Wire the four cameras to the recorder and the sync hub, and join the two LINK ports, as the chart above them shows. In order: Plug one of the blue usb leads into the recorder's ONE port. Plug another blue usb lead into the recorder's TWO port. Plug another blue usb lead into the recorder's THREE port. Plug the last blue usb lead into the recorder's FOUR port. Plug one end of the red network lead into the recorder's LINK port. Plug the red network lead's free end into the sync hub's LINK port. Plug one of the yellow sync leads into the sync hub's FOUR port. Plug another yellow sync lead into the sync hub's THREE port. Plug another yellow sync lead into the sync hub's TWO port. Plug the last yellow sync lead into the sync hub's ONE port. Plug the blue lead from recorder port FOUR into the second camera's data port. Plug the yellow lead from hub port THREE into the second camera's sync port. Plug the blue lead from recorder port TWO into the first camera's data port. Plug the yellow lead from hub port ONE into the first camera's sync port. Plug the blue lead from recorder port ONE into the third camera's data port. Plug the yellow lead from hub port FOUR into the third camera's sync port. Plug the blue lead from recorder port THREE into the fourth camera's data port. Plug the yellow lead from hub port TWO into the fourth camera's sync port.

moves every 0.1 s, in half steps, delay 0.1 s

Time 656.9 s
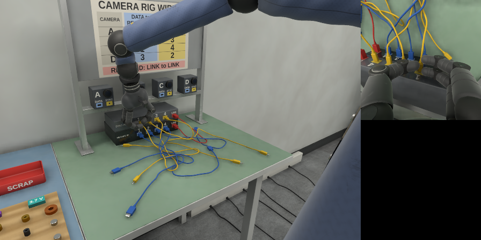C522 R463602486511596525422524443003t500486659i515510661m485512661e551476448

R491496511
R492496507
R493496506
hold
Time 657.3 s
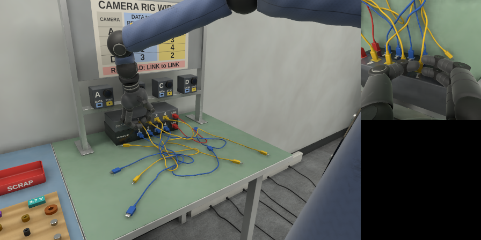C522 R462602487511596526422524443003t500486659i515510661m485512661e550477447

hold
R498496499e497496497
R501496494e499494497
R501496494500498500500e498502499
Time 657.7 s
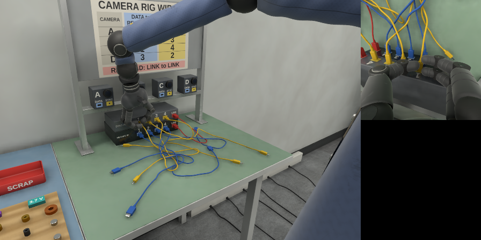C522 R462602487510596526422524443003t500486659i515510661m485512661e550475447

hold
hold
Rt500515490i500487492m500487492
Rt500506495i500497495m500496495
Rt500495500i500508498m500506498
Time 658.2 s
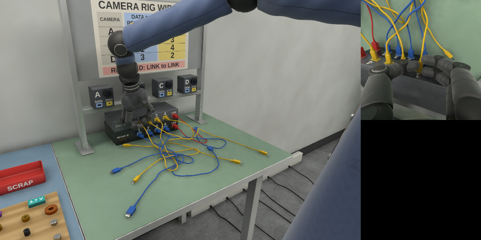C522 R462602487510596526422524442003t500486659i515510661m485512661e551475447

Rt500491501i500512499m500509499
Rt500490502i500512501m500510501
Rt500494500i500506501m500506501
Rt500498499m500502500
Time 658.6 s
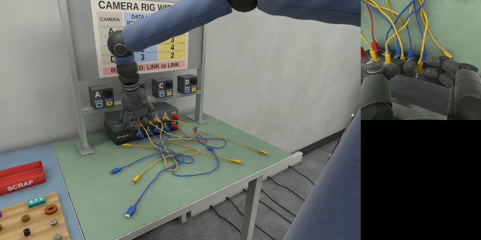C522 R462602487510596526422524442022t500477660i515521660m485521660e551475447

Rt500500499
hold
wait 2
R507484485
R514472474499494502500
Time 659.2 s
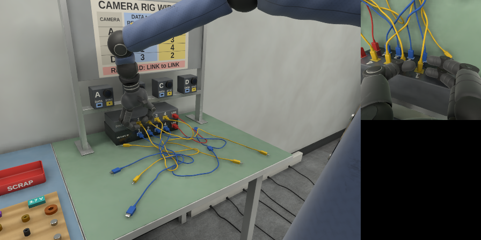C522 R462601486510596526422524442023t500476659i515522660m485522660e552474447

R521466463496482505500
R522466457490468508500
R519470449484454510500
R515476443480444511500
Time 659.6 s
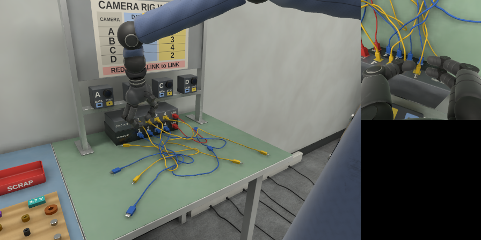C522 R467595477500598521436516425023t500476659i515522660m485522660e566467453

R502484437476438509500e558490522
R492494437474436508500e535498514
R479508440473436505500
R470518446475438502500
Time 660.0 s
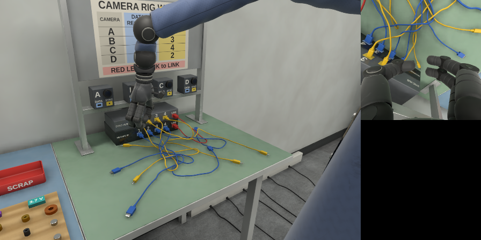C522 R465594464489599501477498403023t500476659i515522660m485522660e574465457

R464528459478444501500
R462532467480454500500
R469536477486468498500
R479536484492480498500
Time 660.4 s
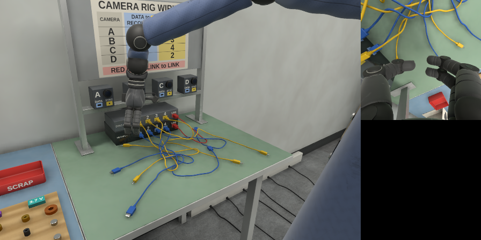C522 R458601457493598483511484402023t500476659i515522660m485522660e564471453

R489522491497490501500
hold
R501496498
hold
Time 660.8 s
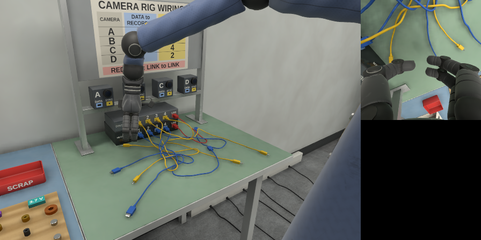C522 R457604456494598482515483403023t500476659i515522660m485522660e562473453

hold
hold
hold
R500500500t500492500i500509500m500509500
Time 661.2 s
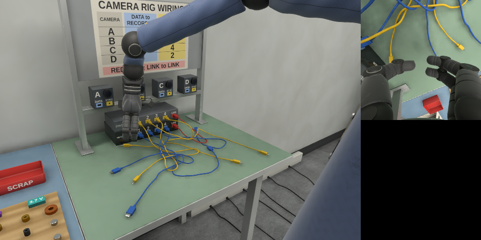C522 R457605456494598482515483403023t500476659i515522660m485522660e562473453

R499500502t500486503i500517506m500517506
R499500502t500483512i500519516m500519516
R501502503t500476517i500525516m500525516
R501502503t500475513i500526510m500526510
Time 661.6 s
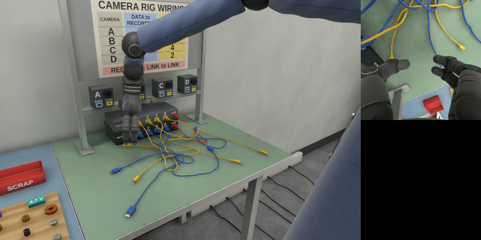C522 R457605457494598482515483403066t500456671i515545675m485545674e562474453

R501502503t500474506i500526504m500526504
R499502502t500471501i500528501m500528501
R499502502t500471500i500527500m500528500
R501500503t500482501i500516500m500516500
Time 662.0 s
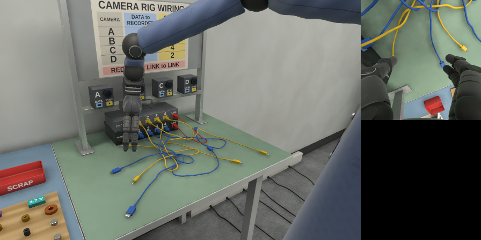C522 R457606458494598482515483403128t500425677i515575679m485575679e561474453

R501500503t500493501i500510499m500510499
R501502503t500495500
R499504502t500495499
R500512500t500497499i500501500e485508493
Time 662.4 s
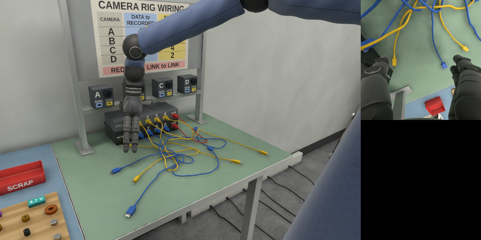C522 R457607459494598482515483403152t500408677i515590678m485590678e561475453

R499522497e485518495
R500526496e487528499
R501524498e491526500
R499516497e490518498
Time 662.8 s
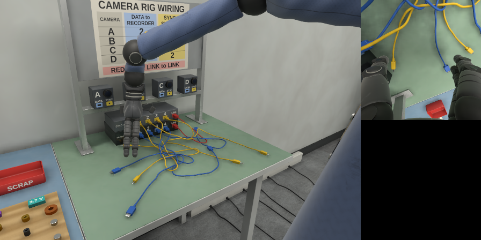C522 R457613459494598481515483403152t500408677i515591678m485591678e560478453

R498510495
R499504482
R499500469
R498498462
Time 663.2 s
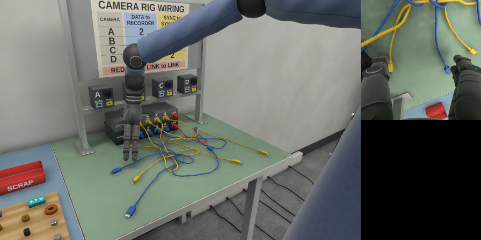C522 R457615456494598482515483403152t500408677i515591678m485591678e560479453

R496498461
R499498460
R501498459
R502498457
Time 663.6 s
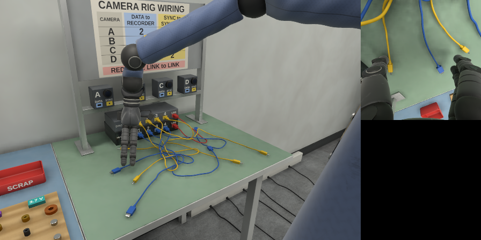C522 R457615448494598482515483403152t500408677i515591678m485591678e560479453

R502496457
R507496457
R510498458
R512498459
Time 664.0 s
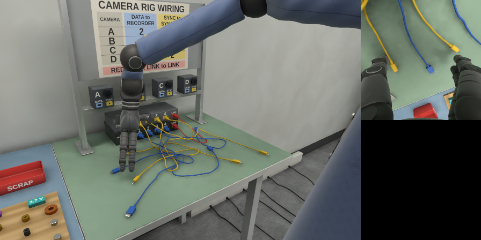C522 R458615439494598482515483403152t500408677i515591678m485591678e562479454

R511496461e500500500
R505486476e495490496
R500474491e497488497
R499460497
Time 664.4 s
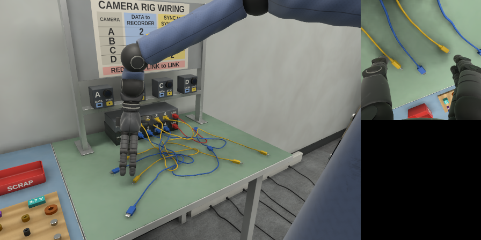C522 R459612434494598482515483403152t500408677i515591678m485591678e562476454

R501452498
R502466496
hold
hold
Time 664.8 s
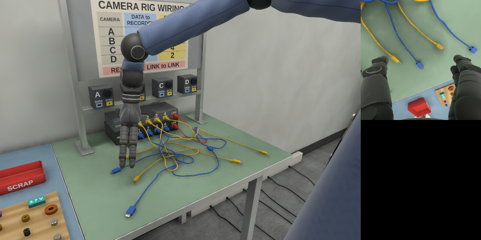C522 R460606434493598482515483403152t500408677i515591678m485591678e564473454

hold
hold
R492498512502484501500t500504499i500496500m500495500
R485500528505464504500t500512499i500488500m500487500
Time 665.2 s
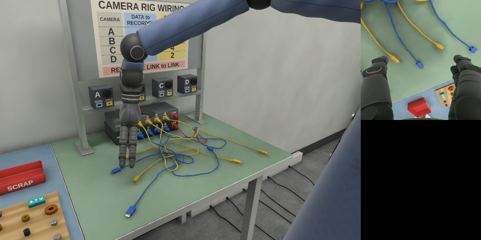C522 R459606435494598482520483403152t500409677i515589678m485589678e563472453

R481500537507450508500t500511500i500488500m500487500
R482502540511440509500t500511500i500489500m500488500e466478478
R481502537510436511500t500508500i500489500m500488500e466480478
R483504538508440512500t500506500i500489500m500488500e474490484
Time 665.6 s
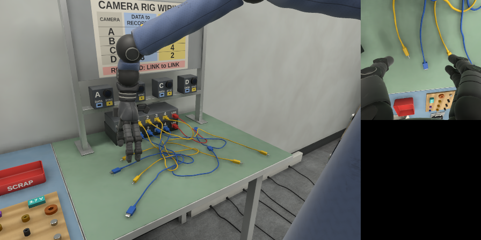C522 R455607443495599485554490417130t500422677i515576678m485574678e558469450

R483506536504454511500t500506500i500489500m500488500e484508493
R485508533503468508500t500506500i500489500m500488500e491526500
R492506518503482503500t500508500i500489500m500488500e494530504
Rt500508500i500489500m500488500e497518503
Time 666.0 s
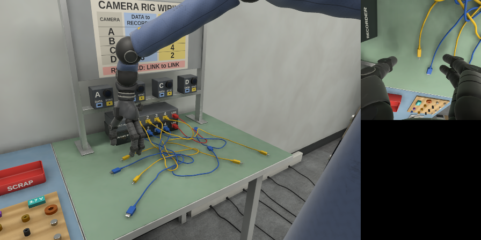C522 R452609451493599485579496438104t500432677i515560678m485557678e554470448

Rt500509500i500489500m500488498
R500498496t500509499i500488497m500488492
Rt500509500i500488492m500488487
Rt500510500i500488486m500488485
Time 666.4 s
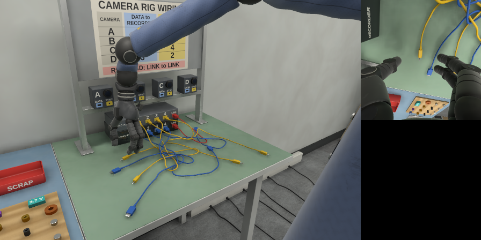C522 R452609451493599486579496438081t500441677i515547677m485542673e555470448

Rt500510499i500488485m500489490
Rt500511492i500489490m500490495
Rt500512487i500490495m500491498
Rt500512484
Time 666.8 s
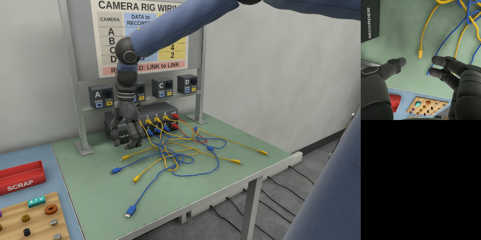C522 R452609451493599486579496438049t500457669i515530660m485527660e555470448

Rt500512489i500495500m500495500
Rt500509494i500495500m500496500
Rt500507499i500495500
Rt500505500m500499500
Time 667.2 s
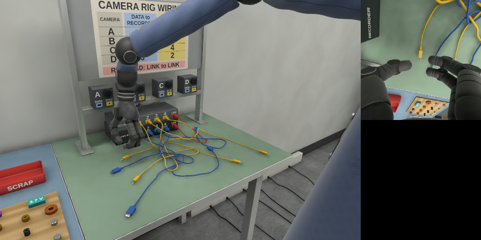C522 R452609451493599486579496438030t500470658i515523660m485522660e555470448

Rt500506500
R501504498t500504500m500499500
R506522505t500501500m500500501
R509540509500498500500t500501500i500499500m500499500
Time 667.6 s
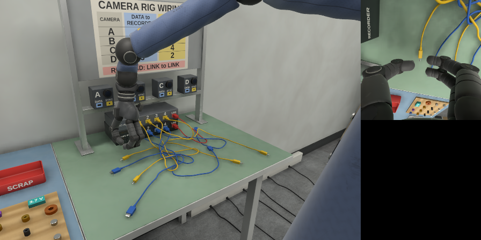C522 R452611452493599486579496438024t500475658i515521660m485521660e555471449

R507550508t500501500i500501500m500501500e500554509
R505548504i500501500e500558509
R504540500t500501500e498548505
R501524498
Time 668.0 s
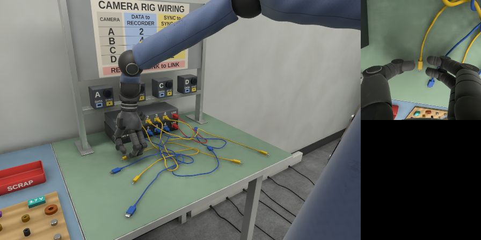C522 R454622453494599485579496439024t500476659i515522660m485522660e555481450

hold
R501500498i500500501m500499500
Ri500500501
hold
hold
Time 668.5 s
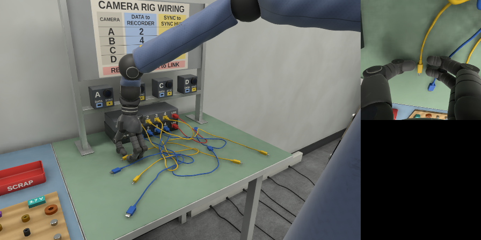C522 R454623453494599486579496439022t500476659i515521660m485521660e555482450

Ri500500502
hold
Ri500501502
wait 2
R499498497t500505500i500496501m500495500
hold
R498496499t500505500i500495500m500495500
Rt500503500i500495500m500495500
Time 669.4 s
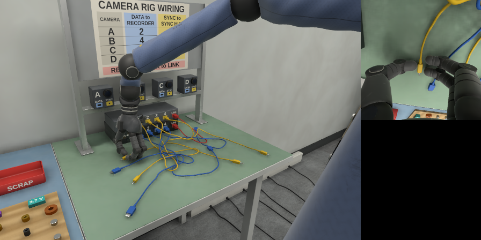C522 R454623453494599486579496439013t500481659i515517660m485517660e554482450

R501498498t500503500i500495500m500495500
Rt500503500i500495500m500495500
Rt500499500i500495500m500498500
Ri500495500m500501500
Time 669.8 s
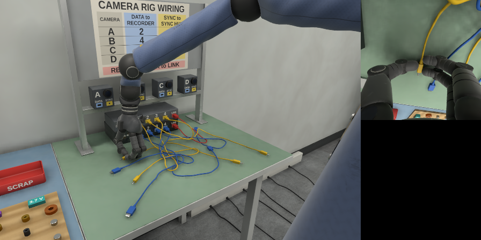C522 R454623453493599486579496439007t500483659i515512660m485513661e555482450

R499498497t500501499i500500499m500499499
Rt500508496i500497497m500494497
Rt500513493i500492495m500489495
Rt500516491i500488494m500486493
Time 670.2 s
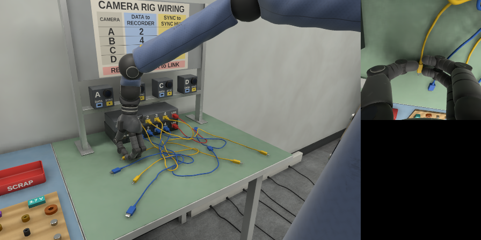C522 R454623453494599486579496439005t500484658i515511659m485512660e555482450

hold
Ri500489494
Rt500516490i500489494m500486493
hold
R499494497
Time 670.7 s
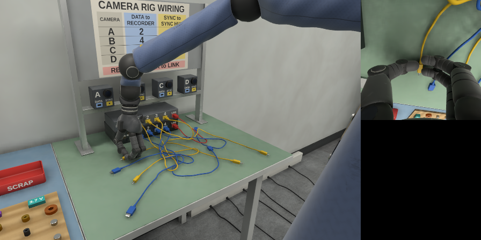C522 R454623453493599486579496439004t500485659i515509659m485512660e555482450

R499488497
R502480495
R503472493
R504466491
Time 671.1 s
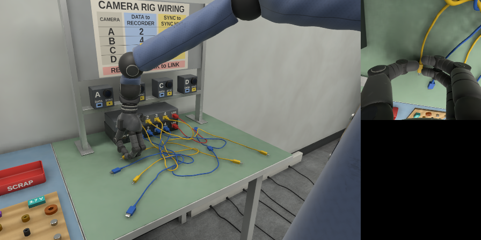C522 R454620453493599486579496439003t500485659i515509659m485512660e556479451

R505466489
R502476490
hold
hold
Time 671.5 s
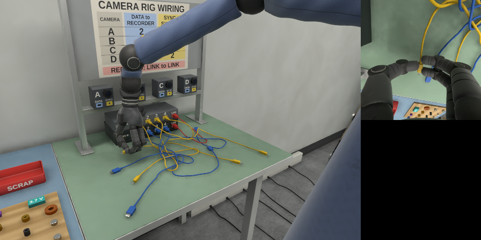C522 R455615451493599486579497439003t500485659i515509659m485512660e558476451

hold
hold
hold
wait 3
R481498489500506500500
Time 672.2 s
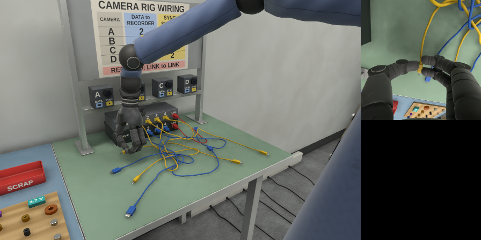C522 R455615451493599486579496439003t500485659i515509659m485512660e557476451

R462500483500514500500
R449504477500526500500
R445508475500538500500
R450516475500540500500
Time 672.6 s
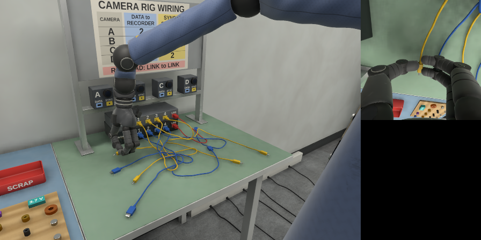C522 R446616448492599486569496428003t500485659i515509659m485512660e552482449

R453520478502532501500
R468526483502518501500
R481524489
R494514495
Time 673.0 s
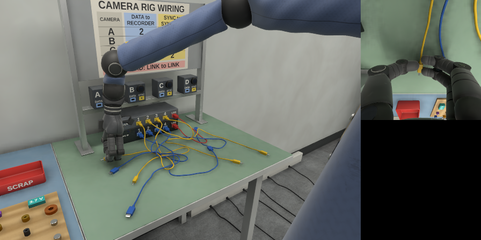C522 R438621444489599488554496416003t500485659i515509659m485512660e546489446

hold
hold
R499498497
hold
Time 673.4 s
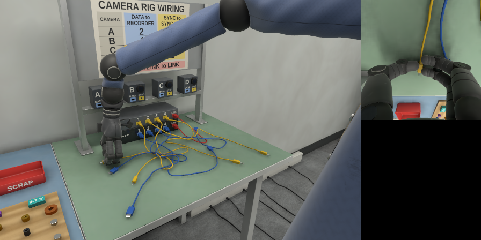C522 R438622444489599489554496416003t500485659i515509659m485512660e546489446

Rt500515490
Rt500508495i500497497m500494496
Rt500497499i500507500m500504499
Rt500492500i500512501m500510500
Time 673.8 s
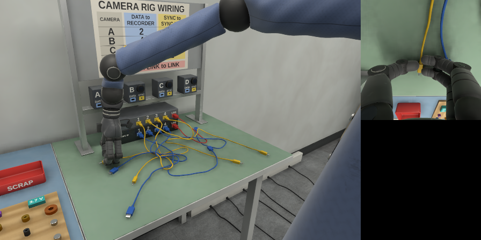C522 R437622444489599489554496416004t500485659i515510659m485512660e546489446

Rt500491500i500512501m500510500
Rt500494501i500507501
Rt500498500m500502500
hold
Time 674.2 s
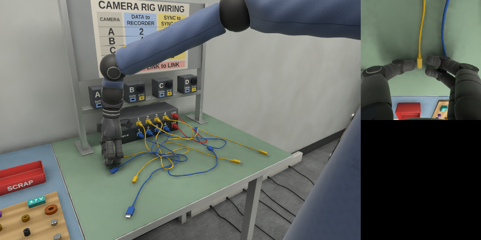C522 R437622444489599489554496416023t500476659i515522660m485522660e546489446

hold
hold
R506474487t500498500i500502500m500502500
R512450475e515466507
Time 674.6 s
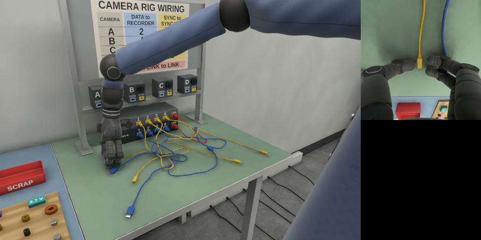C522 R438622444489599489554496416023t500476658i515522660m485522660e547488446

R523438454i500502500m500502500e524456511
R534442430500494500500e523456508
R540446417501482498500e518454504
R543456412502468496500
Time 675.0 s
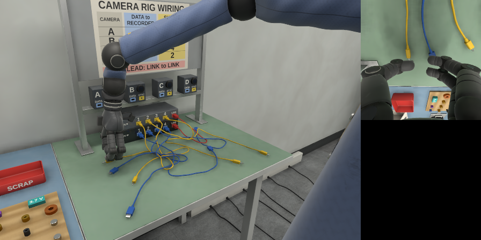C522 R443610433488599489557498418027t500474658i515524660m485524660e553477449

R545464406502458496500
R547474403504450495500
R549480402506446496500
R551488398505444498500e480458477
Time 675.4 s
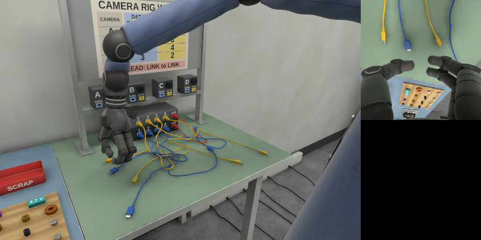C522 R453603413494599490580499440027t500474658i515524660m485524660e553467447

R550498400503446497500
R547506403503450497500
R542516414503458499500
R538524423503468499500
